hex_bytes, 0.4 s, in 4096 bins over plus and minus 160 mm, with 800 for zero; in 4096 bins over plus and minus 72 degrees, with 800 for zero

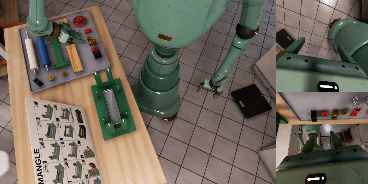R -287 760 648, 64 72 27, -51 13 85, 52. L 470 1144 519, 0 100 -1, -94 0 33, 110. Base. Camera 1765, 1 91 42, 100 -1 0

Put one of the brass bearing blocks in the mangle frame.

823A9BABB81976A90085E800800800800800800000800800800
